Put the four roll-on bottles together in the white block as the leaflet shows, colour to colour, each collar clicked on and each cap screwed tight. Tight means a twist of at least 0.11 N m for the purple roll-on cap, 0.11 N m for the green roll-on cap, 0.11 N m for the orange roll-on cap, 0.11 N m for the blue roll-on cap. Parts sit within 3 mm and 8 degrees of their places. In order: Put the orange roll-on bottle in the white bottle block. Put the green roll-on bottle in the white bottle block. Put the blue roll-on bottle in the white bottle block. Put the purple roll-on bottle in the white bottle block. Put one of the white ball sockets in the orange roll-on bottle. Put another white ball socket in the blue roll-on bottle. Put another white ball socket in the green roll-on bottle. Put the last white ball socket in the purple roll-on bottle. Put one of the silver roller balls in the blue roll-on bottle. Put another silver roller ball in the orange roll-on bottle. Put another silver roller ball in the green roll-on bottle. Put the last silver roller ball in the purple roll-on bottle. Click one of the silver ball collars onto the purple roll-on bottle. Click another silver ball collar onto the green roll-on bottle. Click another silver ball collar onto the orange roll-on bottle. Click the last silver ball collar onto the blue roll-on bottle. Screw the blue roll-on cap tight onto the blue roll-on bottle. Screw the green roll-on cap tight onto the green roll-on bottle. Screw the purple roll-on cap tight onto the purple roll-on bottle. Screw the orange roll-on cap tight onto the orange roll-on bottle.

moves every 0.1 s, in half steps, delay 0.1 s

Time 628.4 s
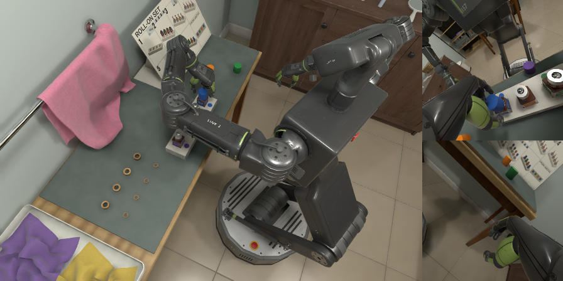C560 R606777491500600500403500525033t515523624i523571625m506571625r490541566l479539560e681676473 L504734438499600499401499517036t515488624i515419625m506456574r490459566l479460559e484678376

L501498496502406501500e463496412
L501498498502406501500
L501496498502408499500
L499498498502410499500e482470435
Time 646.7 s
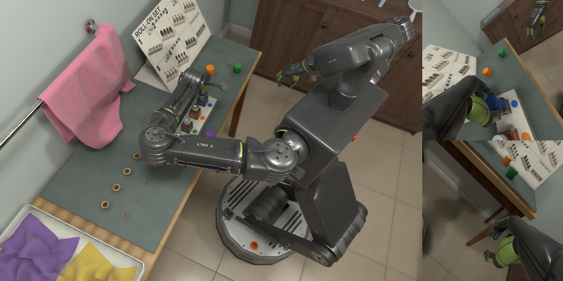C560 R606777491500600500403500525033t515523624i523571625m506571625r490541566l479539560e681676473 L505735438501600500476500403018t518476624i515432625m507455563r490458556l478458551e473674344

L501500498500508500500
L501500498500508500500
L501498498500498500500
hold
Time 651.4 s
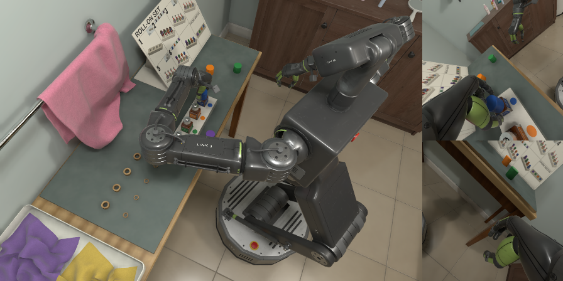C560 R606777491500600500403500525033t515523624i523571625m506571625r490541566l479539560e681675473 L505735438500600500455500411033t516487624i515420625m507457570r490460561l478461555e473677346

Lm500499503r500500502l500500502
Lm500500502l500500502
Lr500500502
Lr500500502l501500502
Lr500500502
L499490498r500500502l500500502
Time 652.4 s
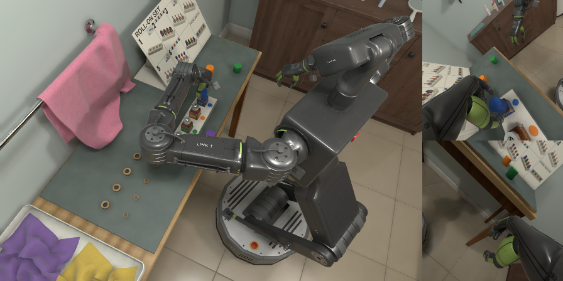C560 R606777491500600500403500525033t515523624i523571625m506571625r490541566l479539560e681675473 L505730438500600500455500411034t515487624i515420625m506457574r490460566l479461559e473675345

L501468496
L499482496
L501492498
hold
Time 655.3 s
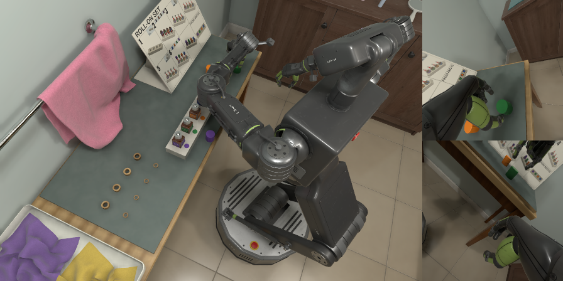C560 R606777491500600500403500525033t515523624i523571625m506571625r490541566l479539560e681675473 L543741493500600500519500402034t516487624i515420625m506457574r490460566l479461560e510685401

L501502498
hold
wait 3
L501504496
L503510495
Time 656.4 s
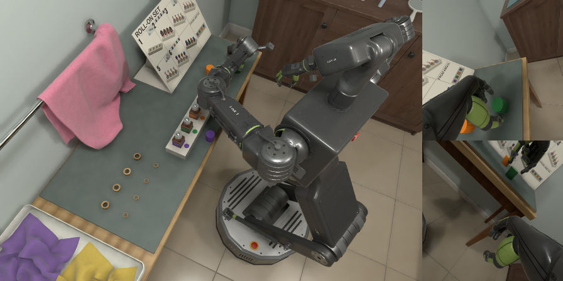C560 R606777491500600500403500525033t515523624i523571625m506571625r490541566l479539560e681675473 L543746492500600500519500402034t516487624i515420625m506457574r490460566l479461560e510689400

L501520496
L501514496e510524501
L501506498
hold
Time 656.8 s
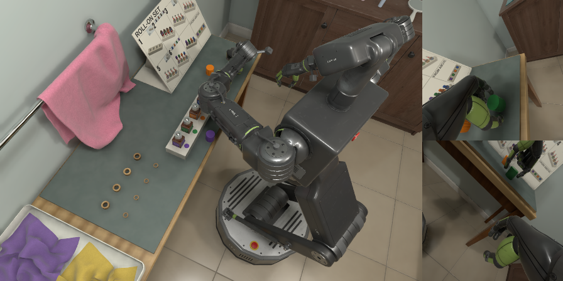C560 R606777491500600500403500525033t515523624i523571625m506571625r490541566l479539560e681675473 L543751492500600500519500402034t515487624i515420625m506457574r490460566l479461560e512694400

hold
hold
L501496496t500495500i500505500
hold
Li500505500
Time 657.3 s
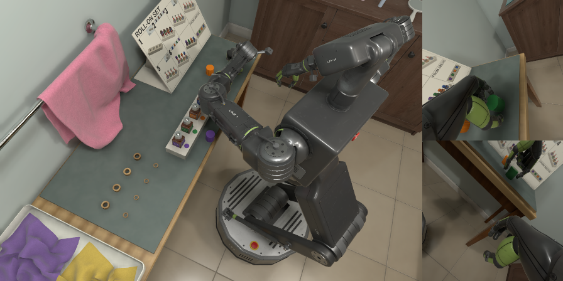C560 R606777491500600500403500525033t515523624i523571625m506571625r490541566l479539560e681675473 L544751492500600500519500402031t516485624i515422625m506457574r490460566l479461560e512694400

Lt500496500i500505500
Lt500496500
Li500504500
Lt499496500i499504500
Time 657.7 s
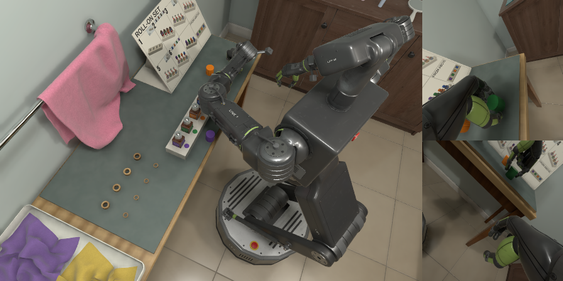C560 R606777491500600500403500525033t515523624i523571625m506571625r490541566l479539560e681675473 L543751492500600500519500402023t516480624i515427625m506457574r490460566l479461560e512694400

Lt499496500i499504500
Lt500496500i500505500
Lt500500499i500501500
Lt500495499i501506499r500500499l500500499
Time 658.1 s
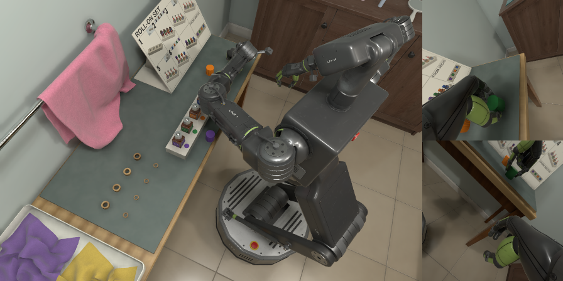C560 R606777491500600500403500525033t515523624i523571625m506571625r490541566l479539560e681675473 L543751492500600500519500402019t515477625i515430626m506457574r490460566l479461560e512694400

Lt501490498i502511497m500500497r500500497l500500497
Lt501485497i502515496l501500497
Lm500500497r500500497
L501496498m500500497r500500497l501499498
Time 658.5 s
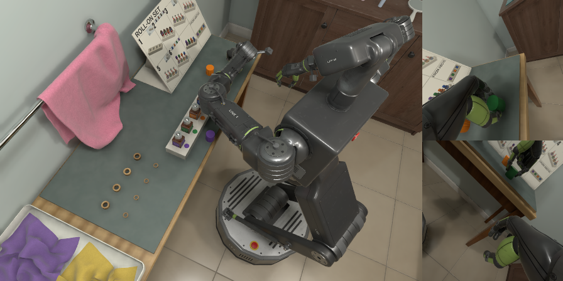C560 R606777491500600500403500525033t515523624i523571625m506571625r490541566l479539560e681675473 L543751492500600500519500402018t515477624i516432625m506457571r490460563l479461557e512694400

L501490496m500500497l500500498
L502480494m500500497r500500497l500500498
L498464491m500500497r500499497l500500498
L493452486500498500500
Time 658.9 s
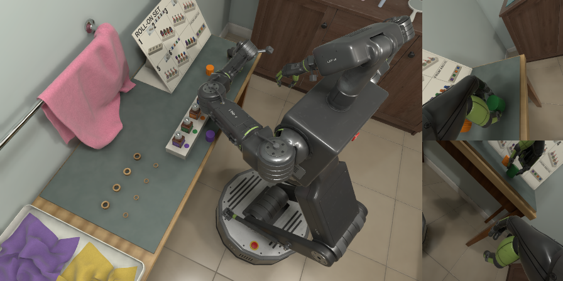C560 R606777491500600500403500525033t515523624i523571625m506571625r490541566l479539560e681675473 L544749492500600500519500402017t515476624i515432625m506457568r490460560l479461555e511693400

L488446476500492500500m500500497r500499497l500499498
L485448463500484500500
L478458449500476500500
L475470438498470499500m500499498r500499499l500499499e465484476
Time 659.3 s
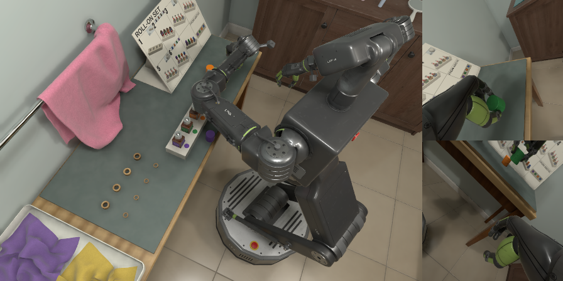C560 R606777491500600500403500525033t515523624i523571625m506571625r490541566l479539560e681675473 L541738486500600501527501404017t515476624i515432625m506457565r490459557l479460552e506689397

L473476431498468499500
L475478427498466499500
L477478428498466499500m500499499r500499499l500499499
L478476432499466502500
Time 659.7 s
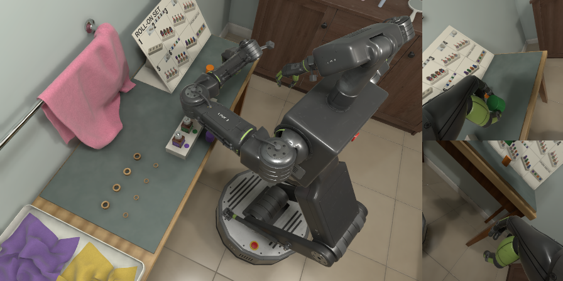C560 R606777491500600500403500525033t515523624i523571625m506571625r490541566l479539560e681675473 L535733471500600500550500413018t515476624i515432625m506456563r490458557l478459552e498687391

L478478434499466502500e482490483
L480480435498466499500
L477480436498466499500
L477478436498466499500e483480485
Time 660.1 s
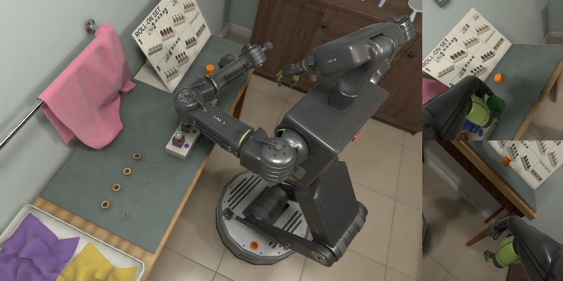C560 R606777491500600500403500525033t515523624i523571625m506571625r490541566l479539560e681675473 L531729457500600501570501428018t515476624i515432625m506455562r490457556l478458551e493686386

L475478436498466499500e479456484
L472480435498466499500e480444482
L468484432498468499500e477444476
L464490431498468499500e480446472
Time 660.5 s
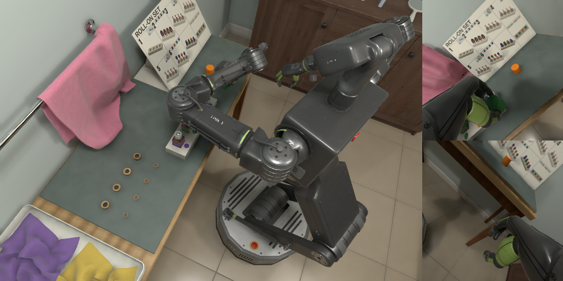C560 R606777491500600500403500525033t515523624i523571625m506571625r490541566l479539560e681675473 L525724444500600501585500448018t515476624i515432625m506455562r490457556l478458551e488678381

L461492434498468499500e483446471
L461492436498468499500e485444469
L461494436498468499500e486444465
L459492436498468499500e489444464
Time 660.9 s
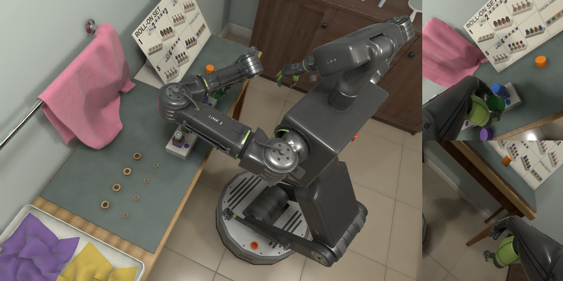C560 R606777491500600500403500525033t515523624i523571625m506571625r490541566l479539560e681675473 L517723430500600500595500470018t515476624i515432625m506455562r490457556l478458551e483667374

L459492436498468499500e491446463
L458494437500468500500e494446459
L457496441498468499500e497448458
L454494447498470499500e495464457
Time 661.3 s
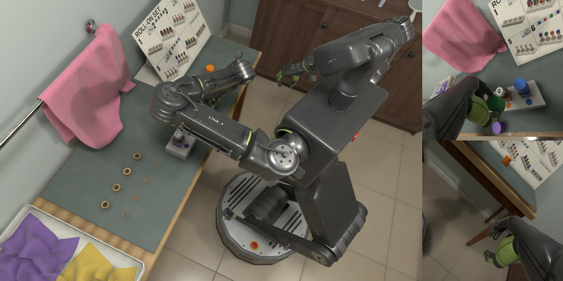C560 R606778491500600500403500525033t515523624i523571625m506571625r490541566l479539560e681675473 L508722417500600501600500493018t515476624i515432625m506455562r490457556l478458551e481655365

L444496454499474502500
L437500463500478500500
L440502468500480500500
L451504473500482500500
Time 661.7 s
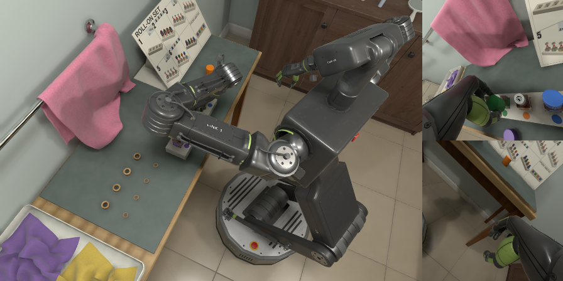C560 R606777491500600500403500525033t515523624i523571625m506571625r490541566l479539560e681675473 L496722408501600500599499512018t515476624i515432625m506455562r490457556l478458551e478651353

L470508482
L486510490499496502500
L497510495
L501508498
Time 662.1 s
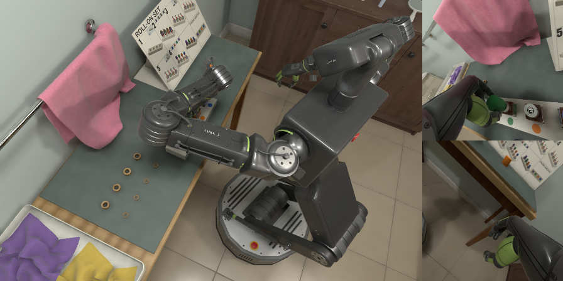C560 R606777491500600500403500525033t515523624i523571625m506571625r490541566l479539560e681675473 L490724405500600500598500519018t515476624i515432625m506455562r490457556l478458551e476653348

L501508498e503498505
L499506498
L499504498
L499504498
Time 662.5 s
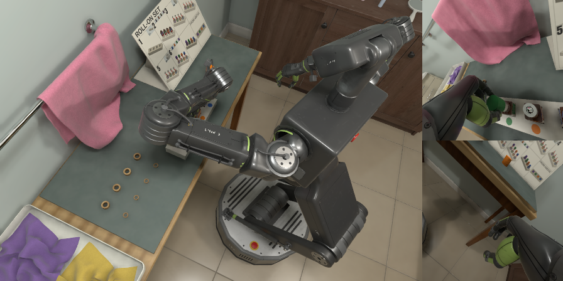C560 R606777491500600500403500525033t515523624i523571625m506571625r490541566l479539560e681676473 L490726405500600500598500519018t515476624i515432625m506455562r490457556l478458551e476653349

hold
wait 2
L501498498t502486497
L502500501
L501502502
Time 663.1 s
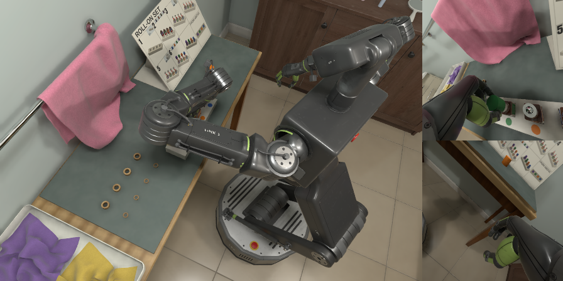C560 R606777491500600500403500525033t515523624i523571625m506571625r490541566l479539560e681676473 L490726405500600500598500519018t515476624i515432625m506455562r490457556l478458551e476654349

L500504500
L499506498
L499508498
L499512498
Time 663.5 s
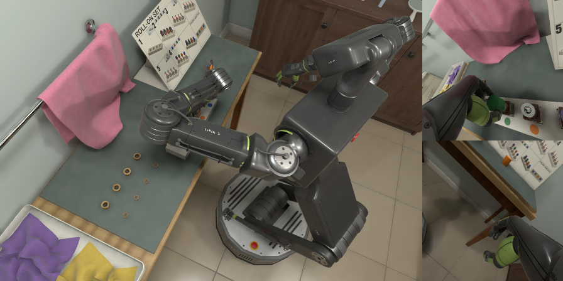C560 R606777491500600500403500525033t515523624i523571625m506571625r490541566l479539560e681676473 L490727405500600500598500519018t516476624i515432625m506455562r490457556l478458551e476654350

L499496496
L499494496
hold
hold
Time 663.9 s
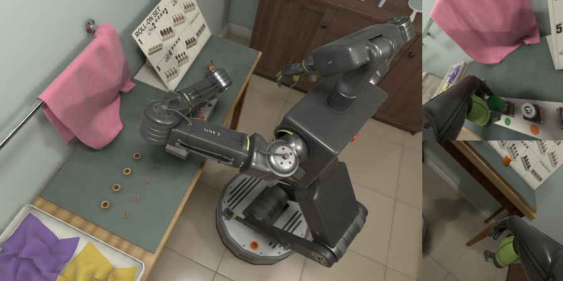C560 R606777491500600500403500525033t515523624i523571625m506571625r490541566l479539560e681676473 L490727405500600500598500519018t517477624i515432625m506455562r490457556l478458551e476655349

hold
hold
hold
hold
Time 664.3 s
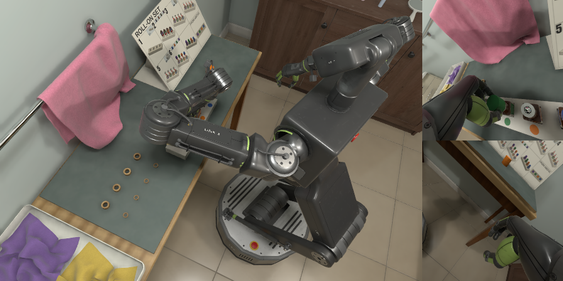C560 R606777491500600500403500525033t515523624i523571625m506571625r490541566l479539560e681676473 L490727405500600500598500519018t517477624i515432625m506455562r490457556l478458551e476655350

hold
Lt500486497
L501500496
L501504496
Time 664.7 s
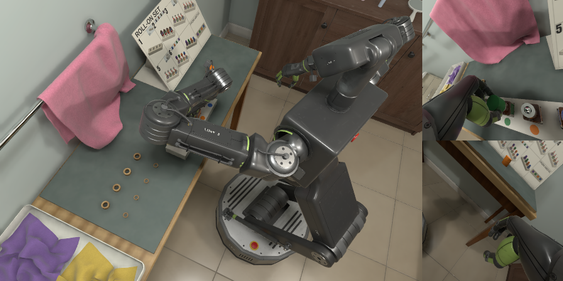C560 R606777491500600500403500525033t515523624i523571625m506571625r490541566l479539560e681676473 L490727405500600500598500519018t516477624i515432625m506455562r490457556l478458551e476655350

L501508496
L499508496
L499508498
L501510498
